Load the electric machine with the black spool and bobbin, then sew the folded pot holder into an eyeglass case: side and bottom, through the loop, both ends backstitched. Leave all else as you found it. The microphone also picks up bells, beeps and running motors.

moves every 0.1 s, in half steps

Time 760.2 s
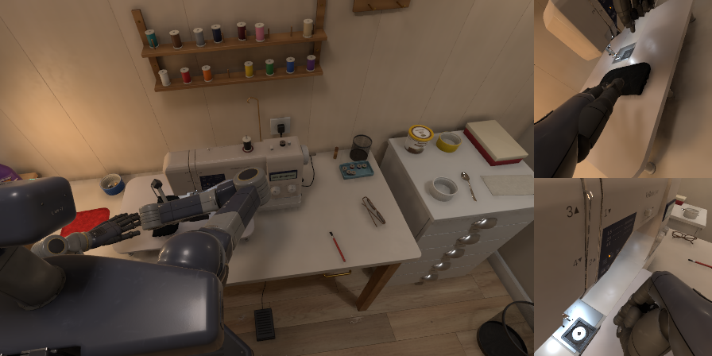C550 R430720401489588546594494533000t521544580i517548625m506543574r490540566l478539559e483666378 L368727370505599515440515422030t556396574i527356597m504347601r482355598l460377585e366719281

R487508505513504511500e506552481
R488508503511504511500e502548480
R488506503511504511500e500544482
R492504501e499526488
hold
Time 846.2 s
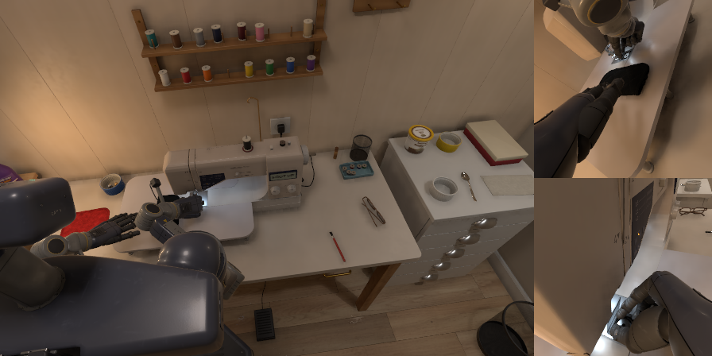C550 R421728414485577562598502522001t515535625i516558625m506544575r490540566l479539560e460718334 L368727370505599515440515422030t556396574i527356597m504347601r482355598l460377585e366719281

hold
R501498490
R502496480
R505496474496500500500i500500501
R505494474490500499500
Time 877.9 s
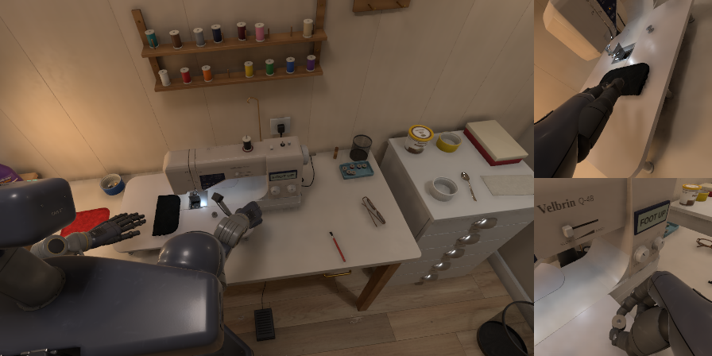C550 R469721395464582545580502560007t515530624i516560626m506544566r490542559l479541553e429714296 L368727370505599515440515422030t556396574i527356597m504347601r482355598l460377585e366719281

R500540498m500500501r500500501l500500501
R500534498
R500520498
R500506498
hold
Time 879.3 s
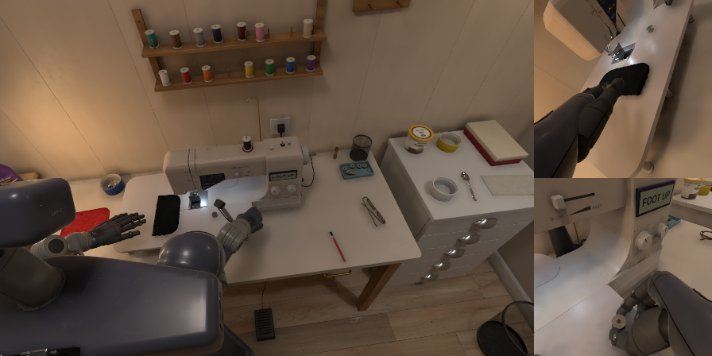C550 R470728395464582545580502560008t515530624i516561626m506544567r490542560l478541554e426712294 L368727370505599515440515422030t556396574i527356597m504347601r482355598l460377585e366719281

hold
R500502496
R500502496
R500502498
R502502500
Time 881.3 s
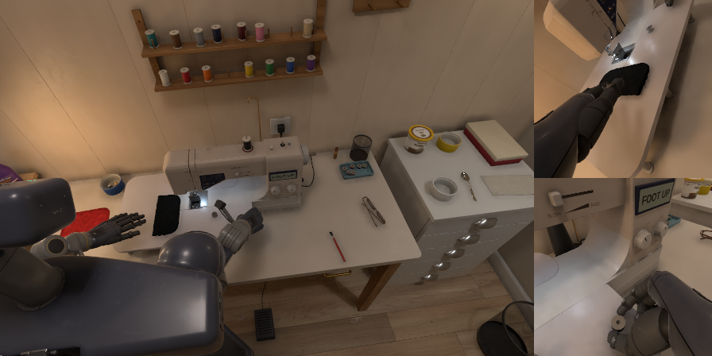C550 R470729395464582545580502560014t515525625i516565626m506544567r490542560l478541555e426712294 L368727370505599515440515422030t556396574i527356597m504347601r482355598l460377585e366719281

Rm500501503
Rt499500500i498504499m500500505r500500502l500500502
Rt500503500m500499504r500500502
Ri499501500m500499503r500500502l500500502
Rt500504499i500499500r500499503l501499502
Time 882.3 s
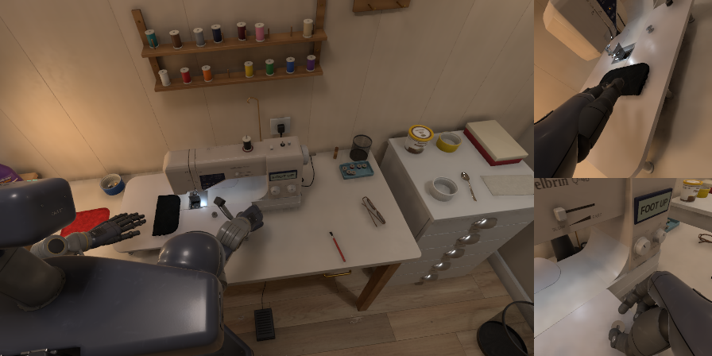C550 R470725395465582545580502560011t515529623i515567625m507543570r490541562l479540556e428713295 L368727370505599515440515422030t556396574i527356597m504347601r482355598l460377585e366719281

R500490498t500496501m500500505r500499503l500500502
Rl500500502
Rm500501502r500500502l500499501
Rt500499500
R494496499l500499501
R484492500
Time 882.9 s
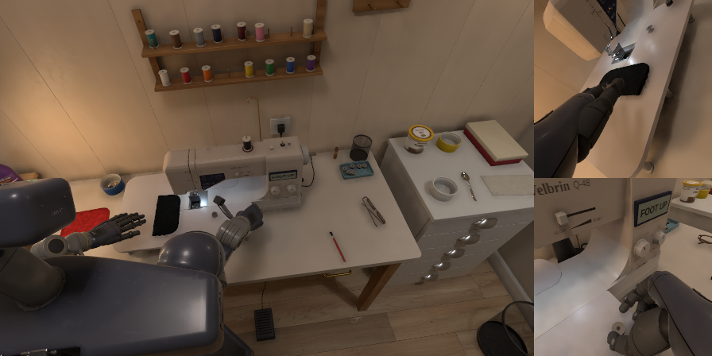C550 R470724395464582545580502560017t515525624i515569625m507544574r490540566l479539559e428714295 L368727370505599515440515422030t556396574i527356597m504347601r482355598l460377585e366719281

R476488501
R470486503
R463488504
R457492505e481488490
R453496507
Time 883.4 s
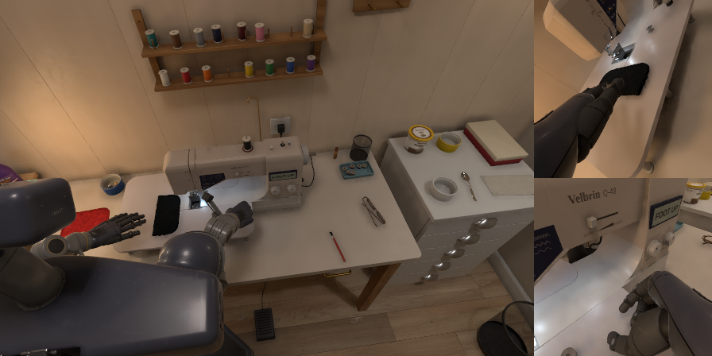C550 R460721396465582545580502560017t515525624i515569625m507544574r490540566l478539559e426712293 L368727370505599515440515422030t556396574i527356597m504347601r482355598l460377585e366719281

R447498508
R445500508
R449502508
R457502507
R467504504
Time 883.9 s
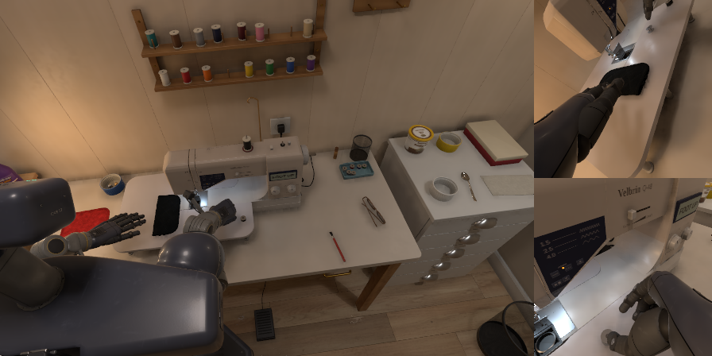C550 R447721399465582545580502560017t515525624i515569625m507544574r490540566l478539559e421708290 L367727370505599515440515422030t556396574i527356597m504347601r482355598l460377585e366719281

R478510502
R486520500
R492522501
hold
hold
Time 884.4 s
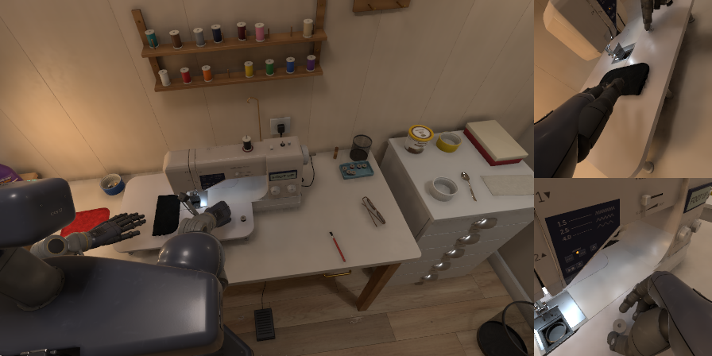C550 R442725400464582545580502560017t515525624i515569625m507544574r490540566l478539559e420707288 L367727370505599515440515422030t556396574i527356597m504347601r482355598l460377585e366719281

hold
R502504498
R504508498
R504512498
R502512498
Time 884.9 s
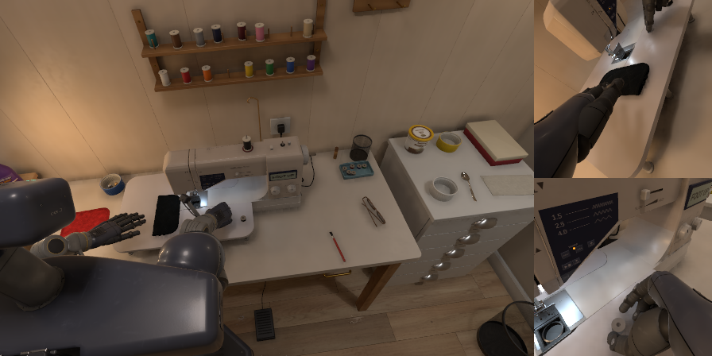C550 R443727400464582545580502560017t515525624i515569625m507544574r490540566l478539559e420707287 L367727370505599515440515422030t556396574i527356597m504347601r482355598l460377585e366719281

R502512498
R502510498
hold
R502502498
Ri500500501
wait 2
R498502500
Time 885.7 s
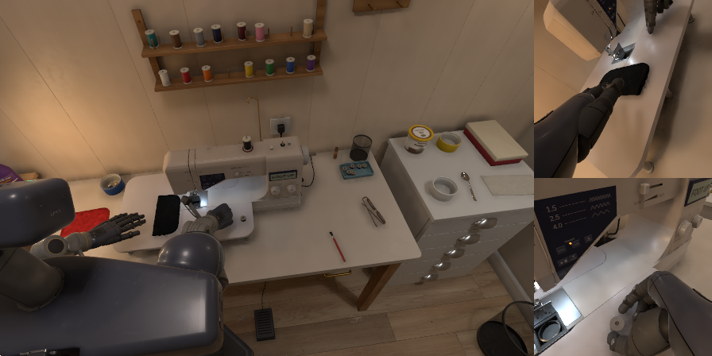C550 R444729400465582545580502560016t515525624i515568626m507544574r490540566l478539559e420707287 L367727369505599515440515422030t556396574i527356597m504347601r482355598l460377585e366719281

R494502499i500502500
hold
Ri499502500
Ri499501500
hold
R500502500
hold
Rt500504500i500497500
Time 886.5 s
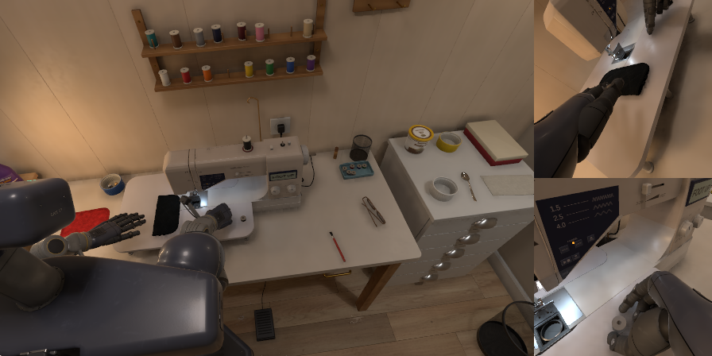C550 R443729400465582545580501560017t515525624i515569625m507544574r490540566l478539559e420707287 L367727369505599515440515422030t556396574i527356597m504347601r482355598l460377585e366719281

Rt500505500i500496500
Ri500495500
Rt500504500i500495500
Rt499504500i500495500
Ri500495500
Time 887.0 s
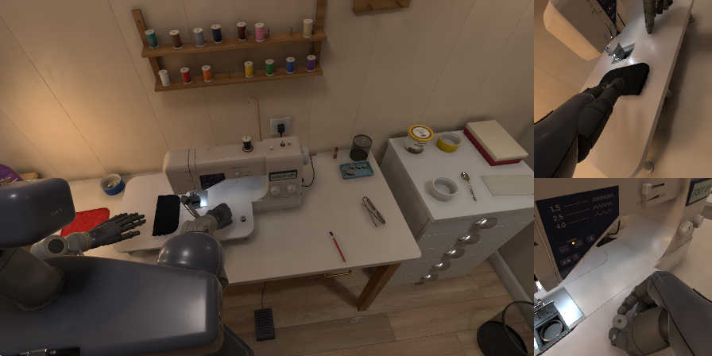C550 R443729400465582545580501560008t515530624i515563626m507544574r490540566l478539559e420707287 L367727370505599515440515422030t556396574i527356597m504347601r482355598l460377585e366719281

Rt500501499i500498499
Rt501506498i501494498m500500498r500500498l501501499
Rt501507498i501493498m500500497r500500497l501500497
Rm500500497r500500497l501500497
Rm500500497r500500497
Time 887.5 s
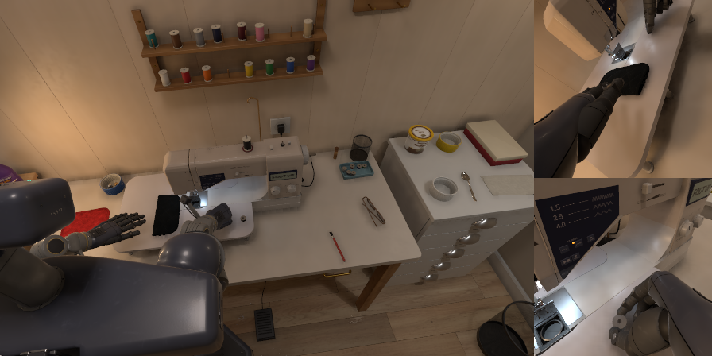C550 R443729400465582545580502560007t516531624i516562625m507544572r490540564l479539557e420707287 L367727370505599515440515422030t556396574i527356597m504347601r482355598l460377585e366719281

Rm500500497r500500497l500500498
Rm500500497r500500497l500500498
hold
Rm500500497r500501498l500501498
hold
Rm500500497r500501498
hold
Rr500501499l500501499
R500500498
R500496498
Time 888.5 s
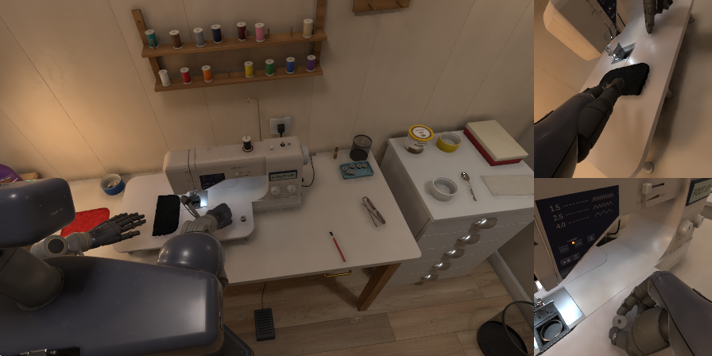C550 R443729400465582545580502560007t516531624i516562625m507544565r490542558l478541552e420707287 L367727370505599515440515422030t556396574i527356597m504347601r482355598l460377585e366719281

R500490498
R502484498t500504499i500496499
R502482498i500497499m500500502r500500501l500500501
R502482498r500500502l500500502
R500484498m500500502e491496505
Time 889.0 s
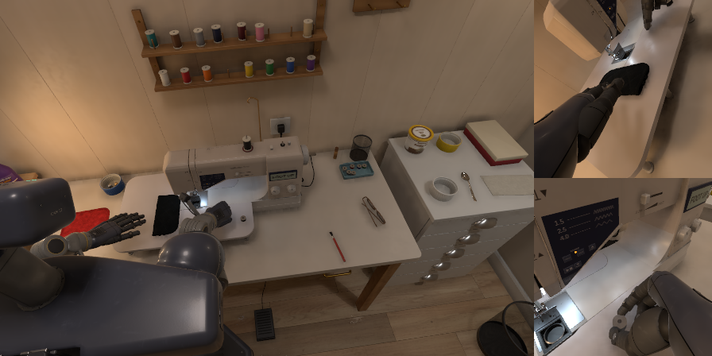C550 R443725400465582545580502560007t515531624i515562625m507544566r490542559l478541553e420707288 L367727370505599515440515422030t556396574i527356597m504347601r482355598l460377585e366719281

Rt500503499m499500502l501499501e492496503
hold
R500498498
hold
hold
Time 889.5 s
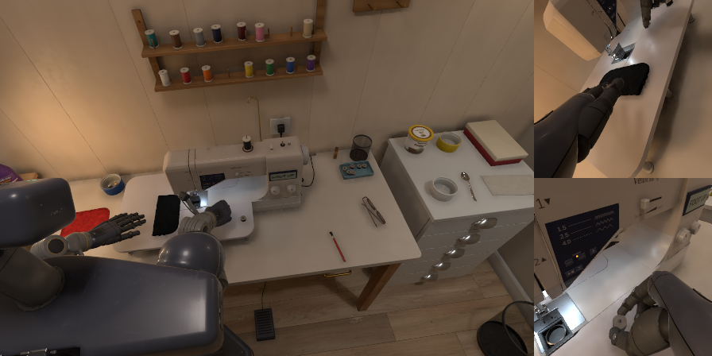C550 R443724400465582545580502560008t515531624i515562625m506544568r490542560l479540554e419706288 L367727370505599515440515422030t556396574i527356597m504347601r482355598l460377585e366719281

Re523514496
Re547528497
Re555530498
Re556528500
R502496498e556526504
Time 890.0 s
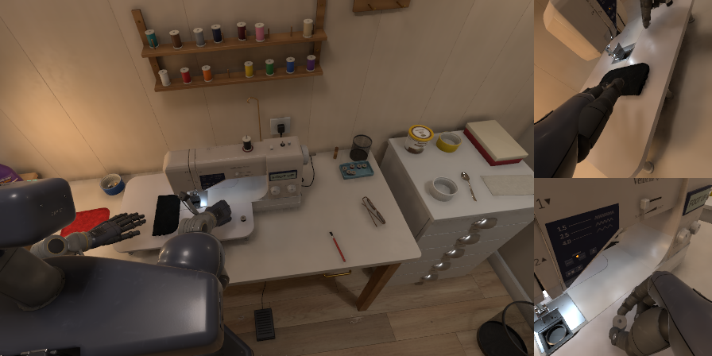C550 R443724400465582545580502560008t515531624i515562625m506544568r490542560l479540554e430712288 L368727370505599515440515422030t556396574i527356597m504347601r482355598l460377585e366719281

R506482497500498500500e551524514
R512468497500494500500e540520523
R515462496500492500500
R517462496500494500500
R519462496500494500500
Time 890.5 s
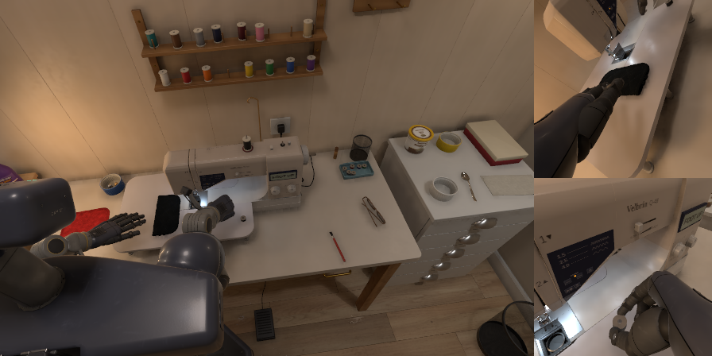C550 R446715399462582544577502564008t515531624i515562625m506544568r490542560l479540554e441718294 L367727370505599515440515422030t556396574i527356597m504347601r482355598l460377585e366719281

R520460498500492500500
R520460498500492500500
R522462500500492500500
R524462499500494500500e654498559
R531458495500494500500e638482558
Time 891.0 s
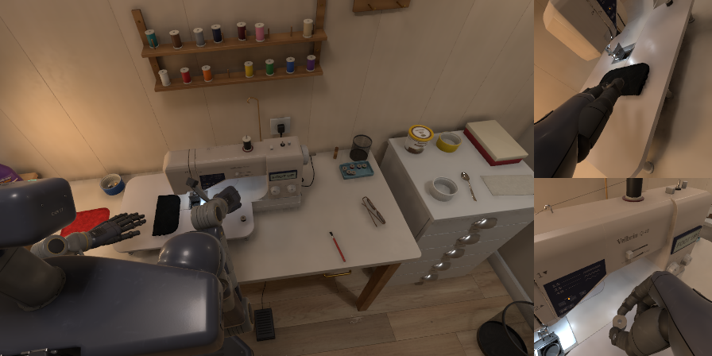C550 R453705399460582541573501568007t515531624i515562625m506544568r490542560l479540554e469721308 L368727370505599515440515422030t556396574i527356597m504347601r482355598l460377585e366719281

R534452498500492500500e608472556
R534444500500492500500e588468556
R536442500500492500500e575464551
R540442500500492502500
R544444503500492502500
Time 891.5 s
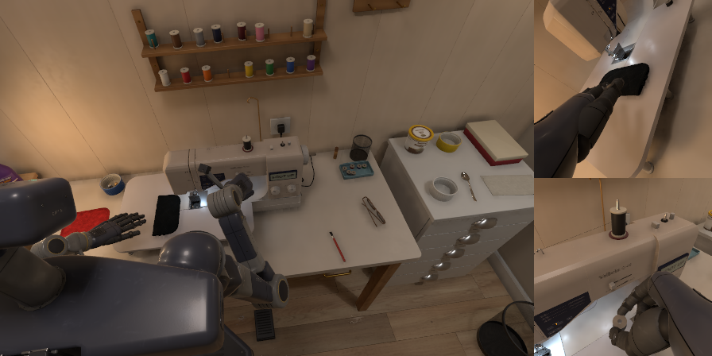C550 R463690400457582538568502574007t515531624i515562625m506544568r490542560l479540554e493712323 L368727370505599515440515422030t556396574i527356597m504347601r482355598l460377585e366719281

R548444503500492500500
R550446506500492500500
R550448506500492500500
R549452508500492500500e545460511
R551454510502492500500
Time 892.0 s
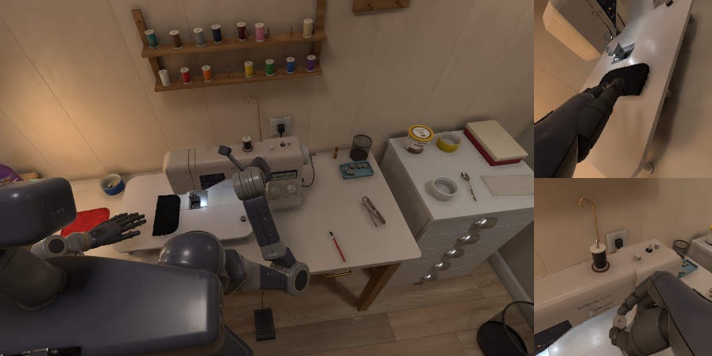C550 R477676402454582534562502579007t515531624i515562625m506544568r490542560l479540554e507701329 L368727370505599515440515422030t556396574i527356597m504347601r482355598l460377585e366719281

R553454516502492500500
R556454524500492500500
R555458532500494500500
R554462536502494500500
R552470538502494498500
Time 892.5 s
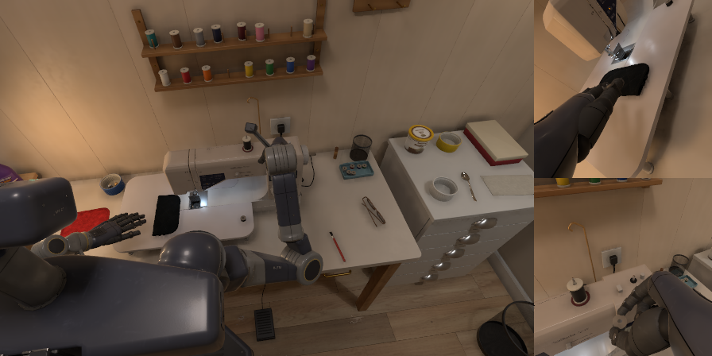C550 R493665411451582531556502583007t515531624i515562625m506544568r490542560l479540554e515690334 L368727370505599515440515422030t556396574i527356597m504347601r482355598l460377585e366719281

R548478540500494498500e519468512
R540484539500494500500
R532490538502496500500
R526498541
R523502543
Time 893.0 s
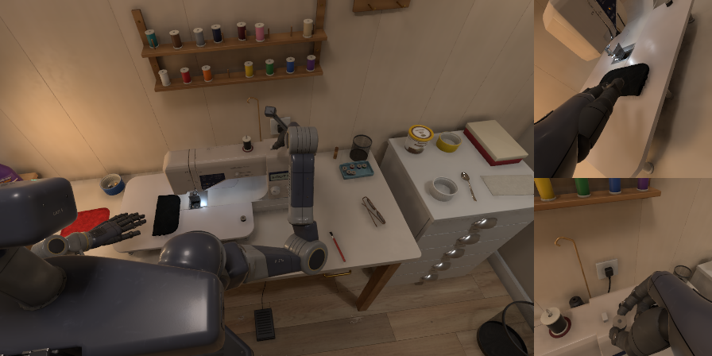C550 R503662423450582529552502585007t515531624i515562625m506544568r490542560l479540554e518684338 L368727370505599515440515422030t556396574i527356597m504347601r482355598l460377585e366719281

R521504543
R519508542
R514512538
R509512531
R504518523
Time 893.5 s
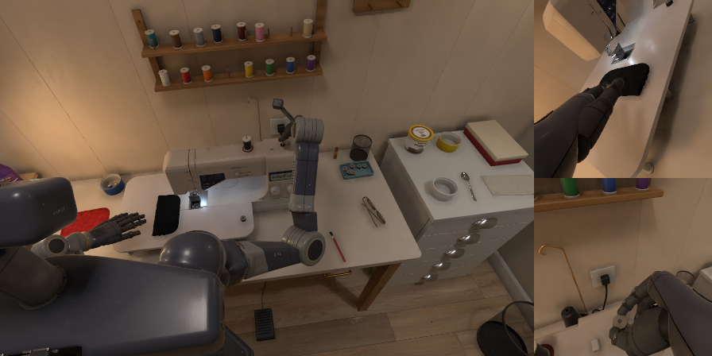C550 R507666434450582529552502585007t515531624i515562625m506544568r490542560l479540554e517681343 L368727370505599515440515422030t556396574i527356597m504347601r482355598l460377585e366719281

R500524516
R499520510e498506496
Re502500496
hold
hold
hold
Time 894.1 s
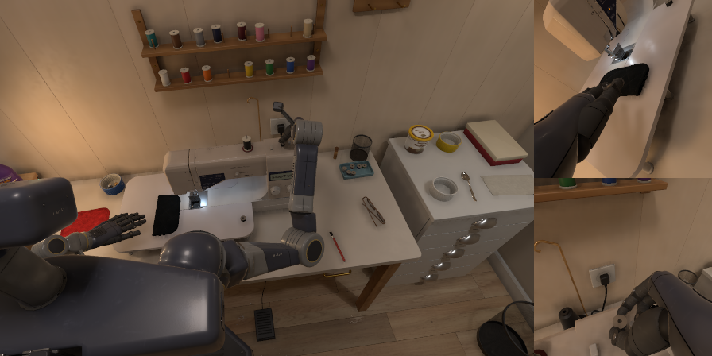C550 R507669436450582529553501585007t515531624i515562625m506544568r490542560l479540554e516683343 L368727370505599515440515422030t556396574i527356597m504347601r482355598l460377585e366719281

hold
hold
R496498496
R494498495
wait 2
R496500496
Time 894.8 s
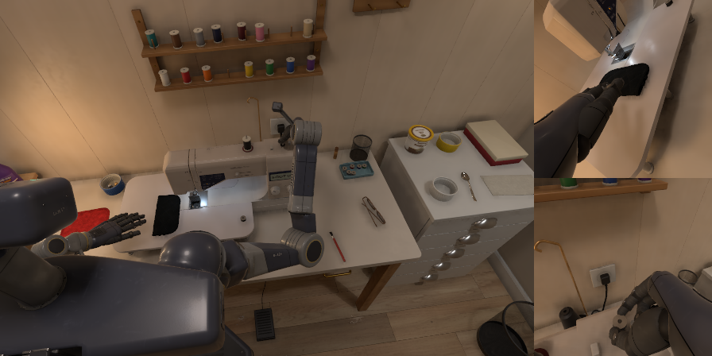C550 R507669436450582529553501585007t515531624i515562625m506544568r490542560l479540554e516683342 L368727370505599515440515422030t556396574i527356597m504347601r482355598l460377585e366719281

hold
R496500496
R494502495
hold
hold
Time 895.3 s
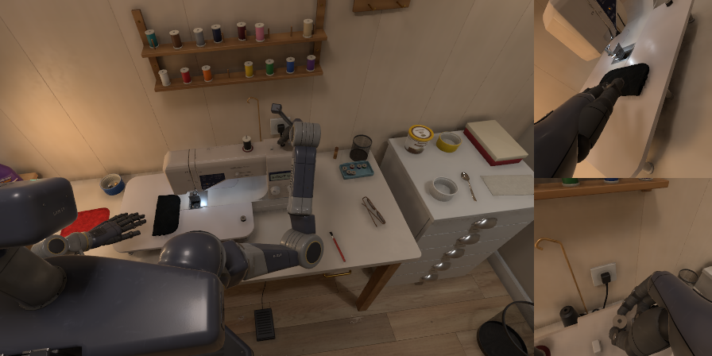C550 R506670435450582530553501585007t515531624i515562625m506544568r490542560l479540554e516684342 L368727370505599515440515422030t556396574i527356597m504347601r482355598l460377585e366719281

hold
hold
R498500496
R498502496
hold
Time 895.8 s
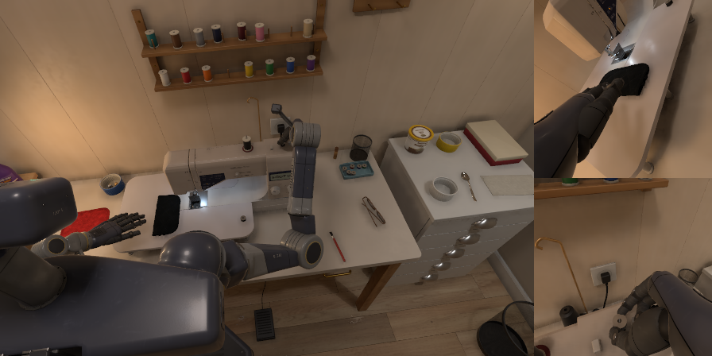C550 R506670435450582529553501585007t515531624i515562625m506544568r490542560l479540554e516684342 L368727370505599515440515422030t556396574i527356597m504347601r482355598l460377585e366719281

R500500498
R498500498
R498500498
R498502498
R498502500t500502500i501496499r500500501
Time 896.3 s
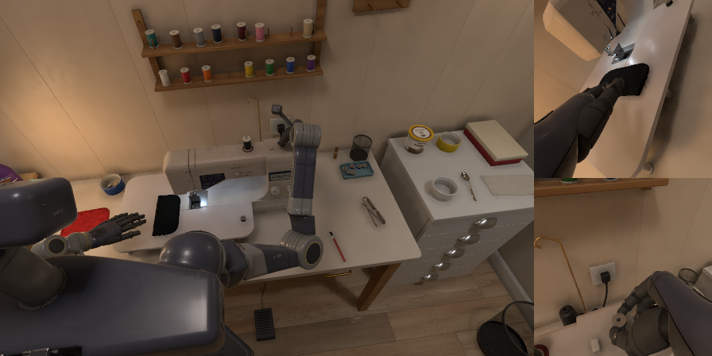C550 R506671435450582529553501585006t515532624i515562625m506544568r490542560l479540554e516685342 L368727370505599515440515422030t556396574i527356597m504347601r482355598l460377585e366719281

hold
R496500498
Rt500503499
R498502496
hold
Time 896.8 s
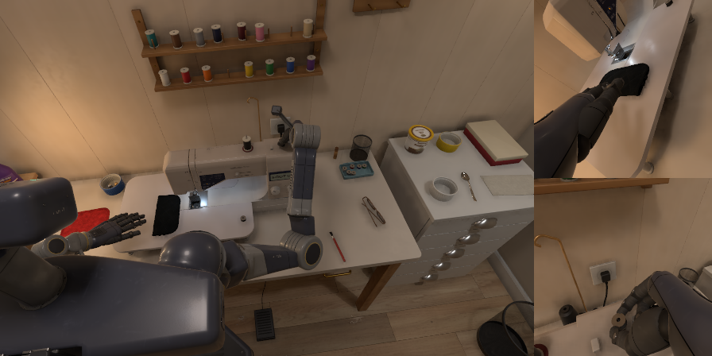C550 R506672435450582529553501585005t515532624i516561625m506544568r490542561l479540554e515685341 L368727370505599515440515422030t556396574i527356597m504347601r482355598l460377585e366719281

R498500498t500502500
hold
hold
hold
R498498496
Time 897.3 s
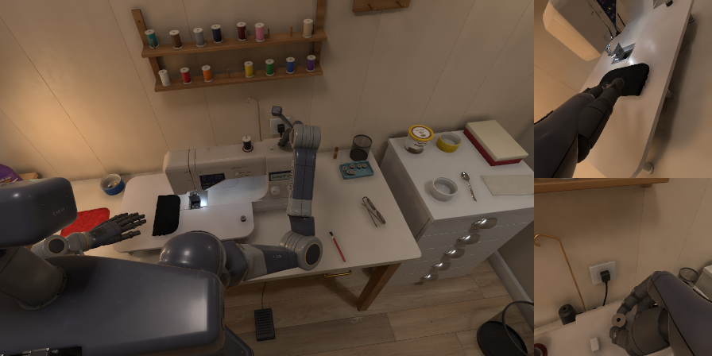C550 R506672435450582529553501585005t515532624i516561625m506544568r490542561l479540554e515685341 L368727370505599515440515422030t556396574i527356597m504347601r482355598l460377585e366719281

Rt501503499
R500500496
hold
hold
Rt500502500
